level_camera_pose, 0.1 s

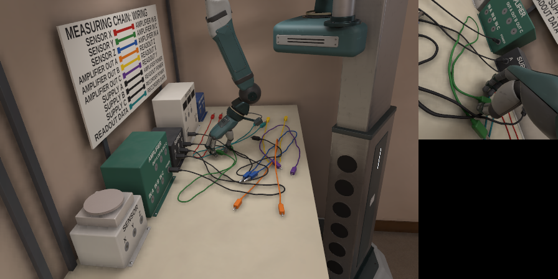R -9 550 1021, -8 98 19, -93 -1 -38, 27, tips 15 26 124, 23 68 125, 6 69 125. Base. Camera 567, -4 44 90, 100 9 0
R498638505492598519407499462027t500500500i500500500m500500500 B500500500

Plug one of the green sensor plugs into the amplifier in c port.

R498638506492598519407499463030t500498500i500503500m501500500
